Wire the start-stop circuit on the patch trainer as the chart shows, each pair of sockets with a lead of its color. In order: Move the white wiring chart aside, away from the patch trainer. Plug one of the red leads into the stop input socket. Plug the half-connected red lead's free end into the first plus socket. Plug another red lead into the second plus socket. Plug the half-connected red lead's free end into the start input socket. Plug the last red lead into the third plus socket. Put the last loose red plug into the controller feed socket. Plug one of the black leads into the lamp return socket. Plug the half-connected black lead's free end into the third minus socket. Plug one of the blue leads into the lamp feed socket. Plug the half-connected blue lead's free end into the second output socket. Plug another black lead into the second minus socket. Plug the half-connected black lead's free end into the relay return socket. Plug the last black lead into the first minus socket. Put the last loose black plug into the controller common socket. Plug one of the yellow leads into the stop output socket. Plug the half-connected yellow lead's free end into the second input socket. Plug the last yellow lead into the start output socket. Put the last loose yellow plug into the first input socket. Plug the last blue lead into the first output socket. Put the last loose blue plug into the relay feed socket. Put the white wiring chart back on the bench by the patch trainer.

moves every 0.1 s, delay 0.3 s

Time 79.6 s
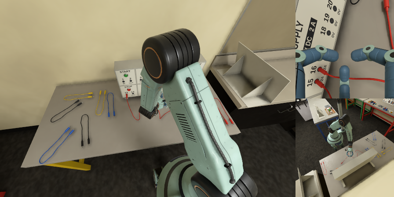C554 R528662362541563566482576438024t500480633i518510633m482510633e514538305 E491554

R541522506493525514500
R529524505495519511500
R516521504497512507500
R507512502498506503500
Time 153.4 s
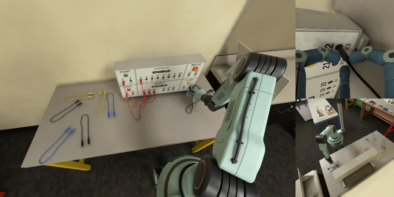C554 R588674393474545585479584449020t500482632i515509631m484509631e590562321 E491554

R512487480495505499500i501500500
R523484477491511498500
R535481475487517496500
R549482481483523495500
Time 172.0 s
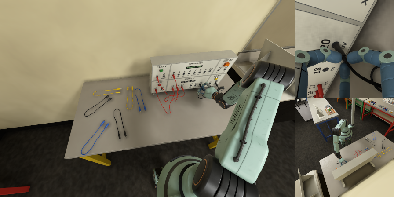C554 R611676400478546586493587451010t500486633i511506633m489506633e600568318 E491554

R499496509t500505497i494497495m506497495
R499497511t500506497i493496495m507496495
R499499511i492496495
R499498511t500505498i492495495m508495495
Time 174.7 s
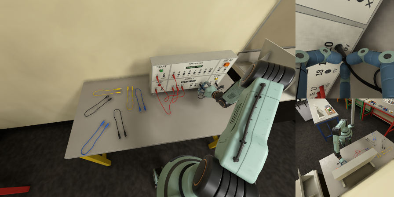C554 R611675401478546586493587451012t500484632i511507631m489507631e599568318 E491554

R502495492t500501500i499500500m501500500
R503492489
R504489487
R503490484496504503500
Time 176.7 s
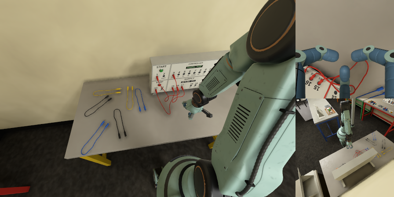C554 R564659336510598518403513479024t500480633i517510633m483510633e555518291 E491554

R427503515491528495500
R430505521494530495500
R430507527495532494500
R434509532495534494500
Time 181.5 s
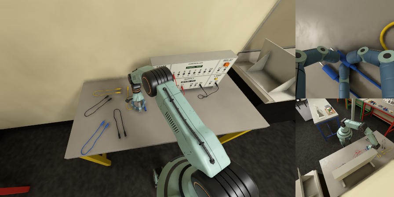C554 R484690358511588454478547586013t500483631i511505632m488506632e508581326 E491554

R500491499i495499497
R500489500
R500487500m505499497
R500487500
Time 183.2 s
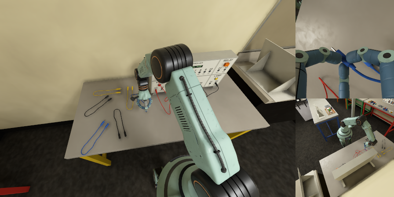C554 R498670346507589455483546587011t500486630i511505633m488505632e518552319 E491554

R556482469499509501500
R559484471499510501500
R560486473498511501500
R561488476498513501500
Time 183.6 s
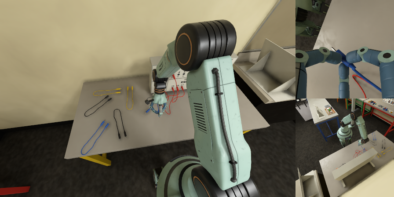C554 R521660331501589454492546588010t500486630i511505632m488505632e533535310 E491554

R562489479499514501500m508498496
R563491482499515501500
R565493485499517502500
R566496491499520502500
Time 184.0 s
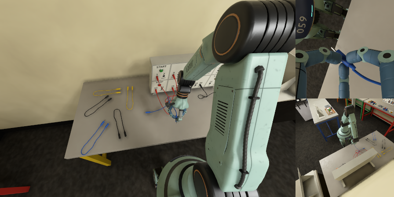C554 R546654319490588454506547588010t500486630i511505632m488505632e550525302 E491554

R566498495498522502500
R567501501498525502500m508499495
R567503508499528503500
R564506516499531504500
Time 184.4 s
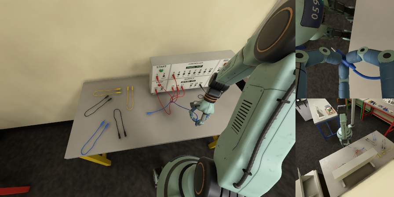C554 R573651313475587458527548583010t500486630i511505632m488505632e569523297 E491554

R560508522499533504500
R554511529499534504500
R548512534499534504500
R539513538499535504500
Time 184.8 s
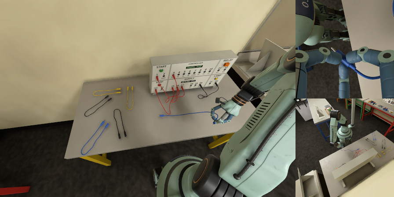C554 R600652316454584471556552564010t500486630i511505632m488506632e590531296 E491554

R533514542499535504500
R528514546499535504500i492500495
R523515548500535504500
R518516550500536504500
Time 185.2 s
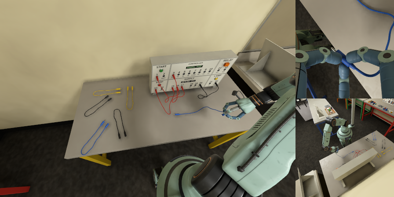C554 R621656331440580497576558528010t500486630i511505632m488506632e607546296 E491554

R514515552500536504500
R510515554500537504500
R506515554500536504500
R503514553500535504500
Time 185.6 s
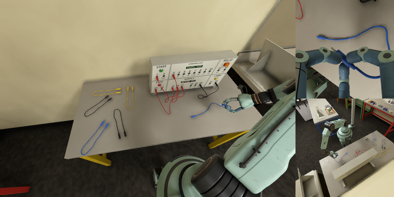C554 R631663351441577526576563486010t500486630i511505632m488506632e614557298 E491554

R500513550500533504500
R498512545500530504500
R497510538500526503500
R496508533500524502500
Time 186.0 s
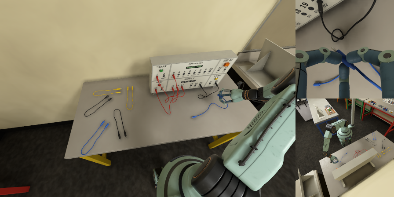C554 R635669375457574552555567451010t500486630i511505632m488506632e613562303 E491554

R495508530500523502500
R495506523500519502500
R496505516500515502500
R498502508500508501500
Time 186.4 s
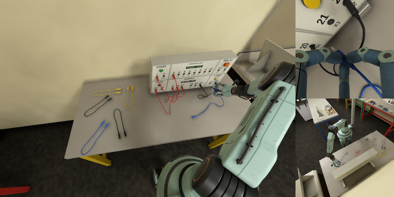C554 R635673392477572565528569433010t500486630i511505632m488506632e607564310 E491554

hold
hold
hold
hold
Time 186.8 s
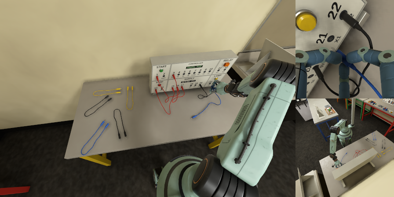C554 R634675399489572568511569429010t500486630i511505632m488506632e603564313 E491554

hold
R500500501
hold
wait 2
R500502504492501499500
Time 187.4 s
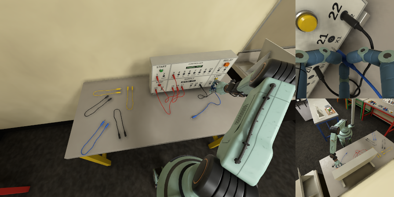C554 R634675399489572568511569429010t500486630i511505632m488506632e602564314 E491554

R500503508485502498500
R501502510488501497500t500499501
R500501508
R500501505
R499500504
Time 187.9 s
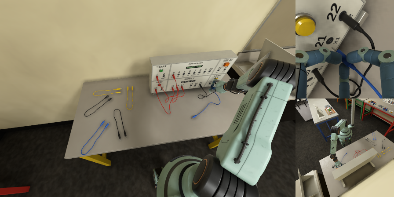C554 R634676401491579560511561422010t500486630i511505632m488506632e600565315 E491554

R499500505
R498500505501501500500
R498500503507500501500
R499500503512500502500i492499496m508499495
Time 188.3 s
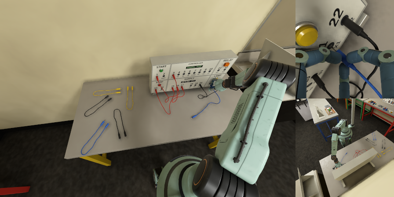C554 R634676403492582557512558419011t500485631i511505632m488506632e599566317 E491554

R500500502514500503500t500501499i493496496m507497496
R501499501515500502500
R501499501516500502500t500503499
R500499502516500502500
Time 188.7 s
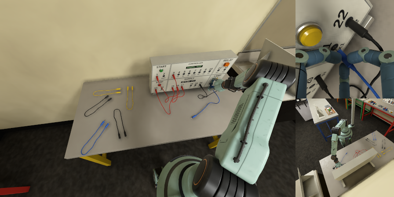C554 R633676405491576565510565425011t500485631i511507632m488506632e600567317 E491554

R501499502516500502500m508497496
R501500501515500502500i492496496
R500500501510500502500
Ri491497495
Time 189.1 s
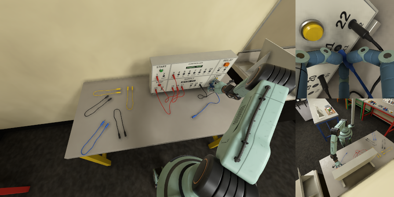C554 R633675405489560579508580441009t500488630i512505632m488505632e604570315 E491554

R500500502t500501500i491497495m509497496
hold
hold
hold
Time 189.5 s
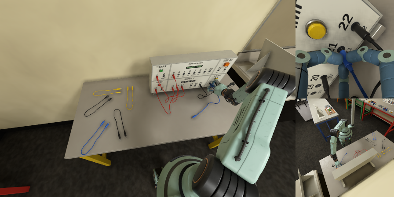C554 R633675405488548587506588452009t500488630i512504633m488505632e606574315 E491554

Ri490497495
Rt500502499i488496493m511496494
R499501503t500506496i483493488m517493488
Rt500509494i479491483m521491484
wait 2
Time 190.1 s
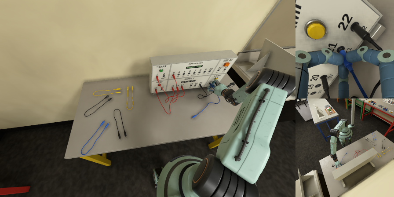C554 R634675405488548587506588453008t500490630i512504633m488504633e606574315 E491554

R500501500500500500500t500508495
Ri478490483
Rm521491483
hold
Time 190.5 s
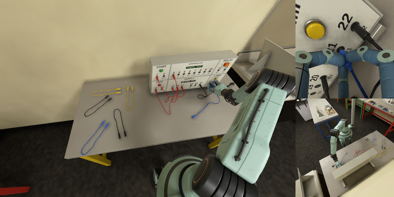C554 R634675406488548587506588453006t500491629i512504633m488504633e606574315 E491554

hold
Ri479491482m521491483
R500500500500499500500t500503498i486495489m513496490
Rt500495501i498502496m502502496
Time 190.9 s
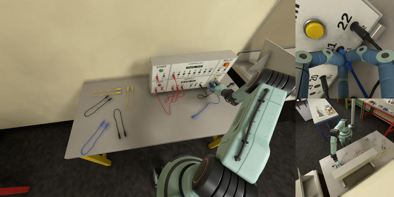C554 R634675405488548587506588452006t500491630i511503634m488503634e606574315 E491554

R500500499t500492503i504505499m497505499
R501500498t500491504i504506499m496506500
R501500496t500495502i504506500m497506500
R501501493i503505500
R501503492t500506500i497500501m504498500
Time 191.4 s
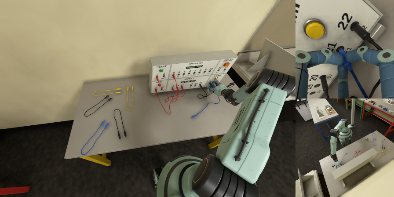C554 R634675405488548587506588452010t500487631i512504633m487504632e606574315 E491554

R501504494m504497500
R501504497i496498500
Rt500505500i496497500m504497500
R500501500t500500499i496497500m504498500
